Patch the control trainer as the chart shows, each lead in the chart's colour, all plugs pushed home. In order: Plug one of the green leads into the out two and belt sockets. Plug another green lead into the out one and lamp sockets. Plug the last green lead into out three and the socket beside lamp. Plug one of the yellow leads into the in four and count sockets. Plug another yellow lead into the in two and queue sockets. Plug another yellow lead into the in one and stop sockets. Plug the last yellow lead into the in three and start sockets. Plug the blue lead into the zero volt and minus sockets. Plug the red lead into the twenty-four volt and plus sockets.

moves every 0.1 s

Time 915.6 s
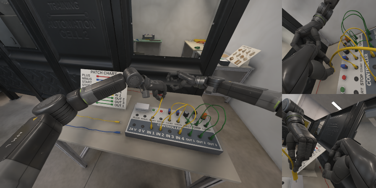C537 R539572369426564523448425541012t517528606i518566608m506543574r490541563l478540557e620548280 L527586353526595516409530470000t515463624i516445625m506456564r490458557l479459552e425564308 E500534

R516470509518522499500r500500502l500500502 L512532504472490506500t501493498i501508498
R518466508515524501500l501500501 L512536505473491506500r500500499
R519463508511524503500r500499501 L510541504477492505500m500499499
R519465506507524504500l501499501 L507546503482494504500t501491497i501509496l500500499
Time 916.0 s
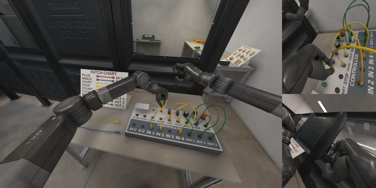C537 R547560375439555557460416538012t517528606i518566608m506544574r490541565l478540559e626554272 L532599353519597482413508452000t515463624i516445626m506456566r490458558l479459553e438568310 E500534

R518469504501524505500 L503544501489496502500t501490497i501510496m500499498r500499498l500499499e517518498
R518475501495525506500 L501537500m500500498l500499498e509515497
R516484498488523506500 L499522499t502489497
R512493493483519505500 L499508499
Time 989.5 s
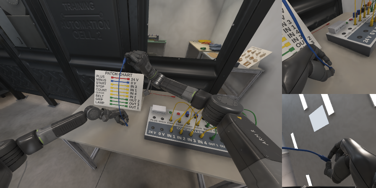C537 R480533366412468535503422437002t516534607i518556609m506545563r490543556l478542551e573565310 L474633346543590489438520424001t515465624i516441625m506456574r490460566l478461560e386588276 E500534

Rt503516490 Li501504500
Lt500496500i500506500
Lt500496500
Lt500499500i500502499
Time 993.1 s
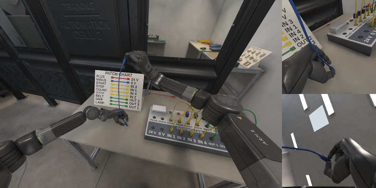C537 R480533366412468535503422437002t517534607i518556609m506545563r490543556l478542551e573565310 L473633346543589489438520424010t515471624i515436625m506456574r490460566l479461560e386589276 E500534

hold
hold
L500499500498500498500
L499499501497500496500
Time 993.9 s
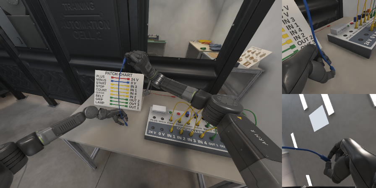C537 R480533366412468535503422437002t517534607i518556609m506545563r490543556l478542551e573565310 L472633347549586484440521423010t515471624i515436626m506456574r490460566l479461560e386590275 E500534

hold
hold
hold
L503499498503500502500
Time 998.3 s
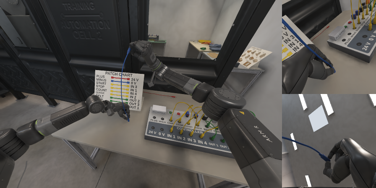C537 R487522373412468535503423436002t518533607i518555609m506545563r490543556l478542551e572557310 L480618346530595494434516427000t515464625i516448626m506456566r491460559l479460553e388580283 E500534

R548480500501501500500 L543473491496508502500
R552486499 L547481490496509502500
R552489498501500500500e529493490 L548486489496509502500m500499498r500499499l500499499
R552491497e528493489 L548488489496509502500
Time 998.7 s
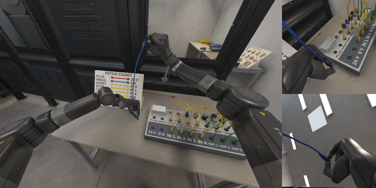C537 R506516373412468535502424436002t518533607i518555609m506545563r490543556l478542551e584554307 L496610342526596486426510434000t514464625i516448626m506456564r490459557l479459552e399578293 E500534

R552492496 L549489489496509502500
R551492495501500500500 L549489489496509501500r500499499e542492524
R551493495 L549491488496509501500
R551496495 L548493489496508501500
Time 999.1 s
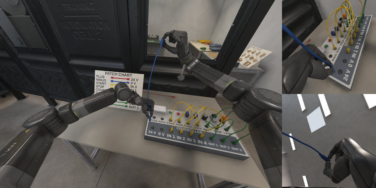C537 R523513372412467535502424435002t518533607i518555609m506545563r490543556l478542551e594553302 L513607339522595478419506442000t514464625i516448626m506455563r490458557l478458551e414575303 E500534

R548505496 L545501489496508502500
R542521496501500499500 L540515490496507502500
R530534497e508513496 L529525493498506501500
R515540500e500516501 L514530496499503500500
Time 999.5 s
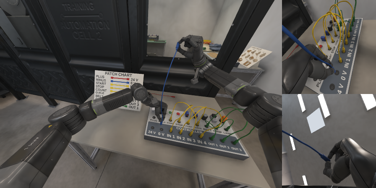C537 R543520371412468535502425434002t518533607i518555609m506545563r490543556l478542551e600556299 L530611335517594470413500451000t514464625i516448626m506455563r490458556l478458551e429577307 E500534

R504534501e496514503 L503524499
R498519500 L498513499
L498503499
hold
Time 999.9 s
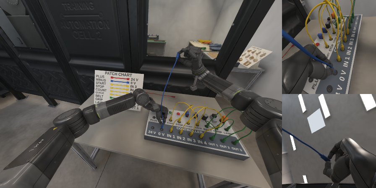C537 R544529372412467535502425434002t518533607i518555609m506545563r490543556l478542551e600559299 L531617335517594470412500452000t514464625i516448626m506455563r490458556l478458551e431580306 E500534

hold
hold
R498499499
R497499499
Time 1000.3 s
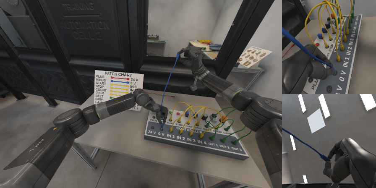C537 R544529372412468535502425434002t518533607i518555609m506545563r490543556l478542551e600559299 L531617335517594470412500452000t514464625i516448626m506455563r490458556l478458551e431581306 E500534

R496499498 L497499499
R496499498
hold
hold
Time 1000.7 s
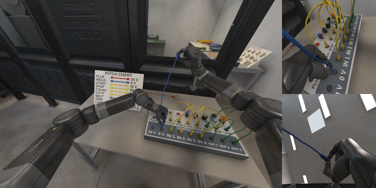C537 R543529372412468535502425434002t518533607i518555609m506545563r490543556l478542551e600560299 L531617335517594470412500452000t514464625i516448626m506455563r490458556l478458551e430581306 E500534

hold
L500500500501500500500
L500502499502500500500
L500504499
L500504499
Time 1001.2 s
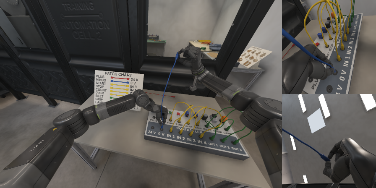C537 R543529372412468535502425434002t518533607i518555609m506545563r490543556l478542551e600560299 L531619335517594472412501452000t514464625i516448626m506455563r490458556l478458551e430581306 E500534

L499504499
L499505499
L499505499
L499505499
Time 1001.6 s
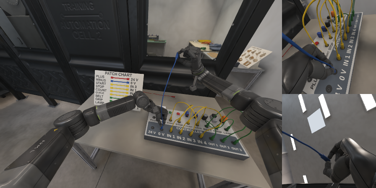C537 R543529372412468535502425434002t518533607i518555609m506545563r490543556l478542551e600560299 L532621335517594472412501452000t514464625i516448626m506455563r490458556l478458551e431582306 E500534

hold
hold
hold
hold
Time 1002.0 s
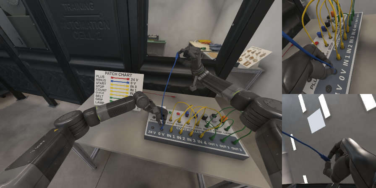C537 R544529372412468535502425434002t518533607i518555609m506545563r490543556l478542551e600560299 L532621335517594472412501452000t514464625i516448626m506455563r490458556l478458551e431583306 E500534

L498504499t502483494i503515494r500499499
L497507498t502482494i503516494
L497510498
L498510498t502482494i502517493
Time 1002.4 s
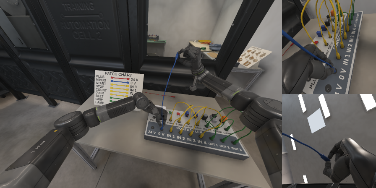C537 R544529372412468535502425434002t518533607i518555609m506545563r490543556l478542551e600560299 L531622335517594472412502452000t515463625i518447626m506455563r490457556l478458551e430583305 E500534

L498512499
L498514498
L498514498
Rt500517489 L498511498e499502499
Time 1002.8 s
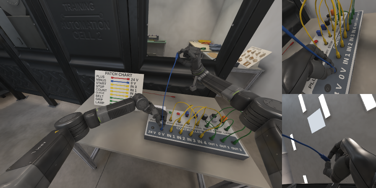C537 R544529372412468535502425434002t518533607i518555609m506545563r490543556l478542551e600560300 L531624335518594472412502452000t515463625i521448626m506455563r490457556l478458551e431585305 E500534

hold
hold
hold
hold
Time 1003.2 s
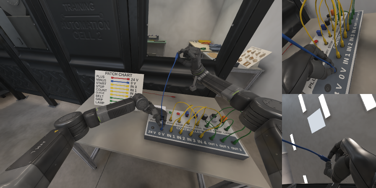C537 R544529372412468535502425434002t516534607i518556609m506545563r490543556l478542551e599560300 L531624336518594472412502452000t515463625i521448626m506455563r490457556l478458551e431584306 E500534

hold
L499505498500502501500t502485495i499515494m500500501r500500501
L500500499500504501500t501495497i498506497m500501505r500501504l500500502
L500499499500505501500t500505499i496493499m500501509r500503509l501503505
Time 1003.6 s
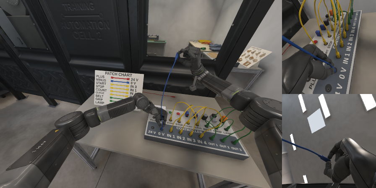C537 R544529372412468535502425434002t516534607i518556609m506545563r490543556l478542551e599560300 L531624335516594471411501455000t515464625i520447626m506456565r490458558l478459552e431584305 E500534

R499499498499499500500 L498498500500504500500t500509500i496486500m500499508r500501506l500502505
R497503497494498497500 L491489505500499500500t501509500i497485499m500500506r500501503l500501503
R496508497488497493500 L483478510500495500500i497490500m500501504r500500502l500500502
R496512496483496490500 L471470514501495500500t500502500i498497500m500501501r500501503
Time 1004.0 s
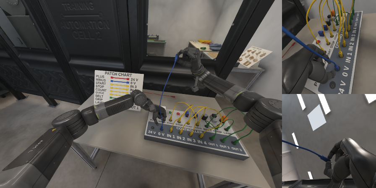C537 R543531372410474535500420440002t516534607i518556609m506545563r490543556l478542551e602559298 L528621337516594471411501454013t515472624i516433625m506456573r490459563l478460556e429582305 E500534

R496515496481496489500 L462469514i499501500m500501501r500500502l500500502
R495517497479495488500 L455469515501499500500r500500502l500500502
R495517497479495488500 L458466514503500500500m500500501e472481496
R495517497479495488500 L468459513507500501500
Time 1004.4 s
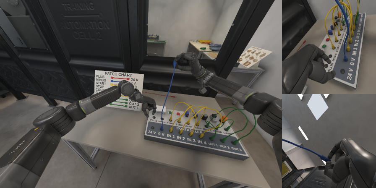C537 R541540371405500532488406467002t516534607i518556609m506545563r490543556l478542551e608557293 L512607344517595475412503452012t515473624i515434625m506457574r490460566l478461559e418576304 E500534

R495517496480496489500 L482452511512501502500l501500501
R495518495480496489500 L498448509516501503500
R494519494480495488500 L510446507519501504500
R494519494479495488500 L517447506520501504500
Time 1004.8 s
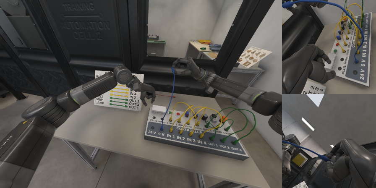C537 R540547369405520525477403488002t516534607i518556609m506545563r490543556l478542551e611553291 L510590348513599492412508453012t515472624i515434625m506457574r490460566l479461560e416565306 E500534

R494521494479495488500 L519447505521501504500e515464507
R493521494480495488500e500486499 L520448505520501503500e516464505
R492521493480495488500e497485502 L522448504520501503500
R491521492479495488500 L523449504520501503500
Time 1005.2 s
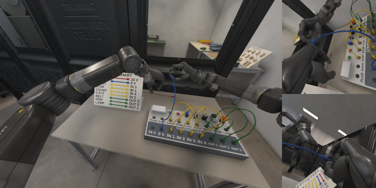C537 R537558366409541508460410515002t516534607i518556609m506545563r490543556l478542551e611548290 L519568352508597522410516459012t515472624i515434625m506457574r490460566l479461560e423551308 E500534

R492523492479495488500 L525453503521501504500
R492524492479496488500 L529469501520501503500
R492524491480496488500 L531489498518501503500
R491525490479495488500 L525509496512500502500
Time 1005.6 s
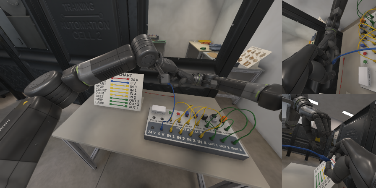C537 R535567363416553492447422534002t516534607i518556609m506545563r490543556l478542551e610545291 L529558354504590543409521464012t515472624i515434625m506457574r490460566l479461560e432542309 E500534

R491524490480495489500t503516490 L514518496
R492522492482496490500 L504515497
R493517493486497492500e492501507 L500506498
R495509495492498495500e496503504 L499500498
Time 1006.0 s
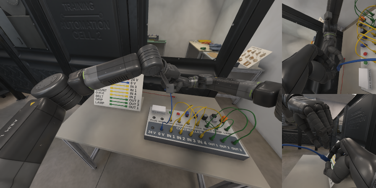C537 R533576360424560473436440547002t517533607i518556609m506545563r490543556l478542551e606542293 L533563353503588547409522464012t515472624i515434625m506457574r490460566l479461560e434545309 E500534

R498503497497499497500
hold
hold
hold
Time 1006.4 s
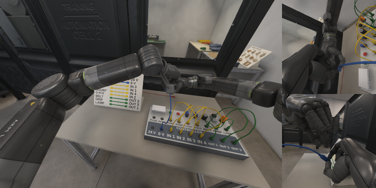C537 R532577359426561471434443549002t517533607i518556609m506545563r490543556l478542551e606543293 L533563353503588547409522465012t515472624i515434625m506457574r490460566l479461560e434545310 E500534

L497506499503503497500t500499500
L496513498505505495500t500498500i500501500
L497518497505505495500t501493499i501506499m500500499r500500498l500500499
L500516496504503497500t500499500i500501500m499500500r499500500l500501500
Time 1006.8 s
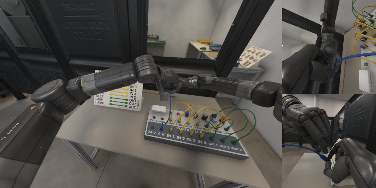C537 R532577359426561471434443548002t517533607i518556609m506545563r490543556l478542551e606543293 L533568353510585552409528471007t515469624i516437625m506457574r490460566l479461559e431550310 E500534

R499499498 L501510496t500494499i500505499m500500499r500500499l500500499
Lt499502501i499499501m500500501r500500501l500500501e499501500
Lt500502500
hold
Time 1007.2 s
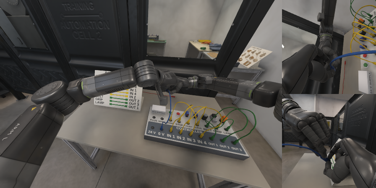C537 R532577359426561471434443548002t517533607i518556609m506545563r490543556l478542551e606543293 L533569352510584553409529471007t515469624i515437626m506457574r490460566l479461560e430551310 E500534

hold
Lt500495500i501506500
L499500498t500496500
Lt500496500i501507499
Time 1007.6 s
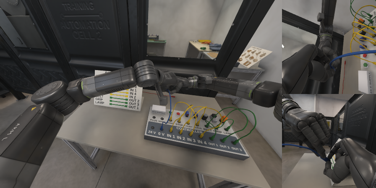C537 R532577359426561471434443548002t517533607i518556609m506545563r490543556l478542551e606543293 L533570352510584553409529471003t515467624i516441626m506457575r490460566l479461560e430551310 E500534

Lt500496500i501507500
Lt500496500
Lt500496500i501505500
Lt500499499
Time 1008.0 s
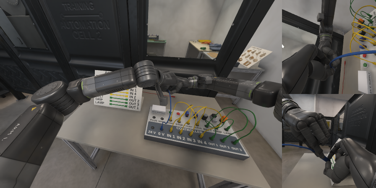C537 R532577359426561471434443548002t517533607i518556609m506545563r490543556l478542551e606543293 L533570352510584553409529471000t515465625i516445627m506457575r490460566l479461560e430551310 E500534

Lt500494498i501508497m500500498r500500498l500500498
Lt501490496i502512495m500500497r500500497
Lt501487496i502514495l501500497
Lm500500497r500500497l501499497
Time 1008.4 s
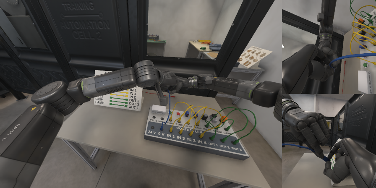C537 R532577359426561471434443548002t517533607i518556609m506545563r490543556l478542551e606543293 L533570352510584553409529471000t515464624i517447626m506457572r490460564l479461558e430551310 E500534

Lm500500497r500500497
Lm500500497r500500497l501500498
Lm500500497r500500497l500500498
L499499498
Lm500500497r500500497l500500498
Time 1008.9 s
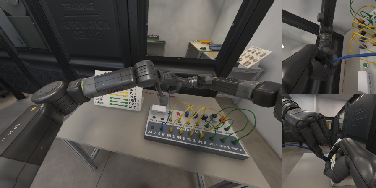C537 R532577359426561471434443548002t517533607i518556609m506545563r490543556l478542551e606543293 L533570352510584553409529471000t515464624i517447626m506456568r490460560l479460554e430551310 E500534

hold
Lm500500497r500499498l500499498
hold
R499499499500501501500t501509496i502491495
R499499499500502502500t501500500i500499500 Lm500499498r499499499l500499499
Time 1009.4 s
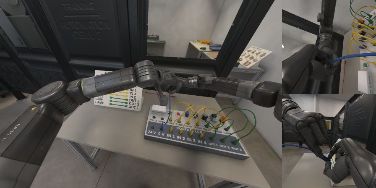C537 R532577359426561471434442549002t517533607i519556609m506545563r490543556l478542551e606543293 L533570352510584553409529471000t515464624i517447626m506456564r491459557l479459552e430551310 E500534

R500499499500502503500t500499500i500501500
R500499499500503504500t500498500i499502500
R505494503500502502500t499497500i499503500 Lr500499499
R515487510500500498500t500493500i499510499m500499505r500498503l501498502
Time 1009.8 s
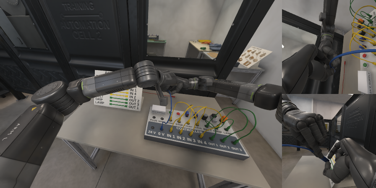C537 R533576359422557474438440551005t518531607i518557609m506545563r490543556l478542551e608544292 L533570352510584553409529471000t515464624i517448626m506455563r490458557l478458551e430551310 E500534

R520480522500504498500t500494499m500498507r500499503l501497503 L499503500496500499500
R517479533500514502500t500498499m500499509r500498507l501498506 L499511502490499499500
R510481539500524507500m500500506r500500504 L500520504483498498500
R505485537500528509500m500501504r500500504l500500503 L501525505478497498500
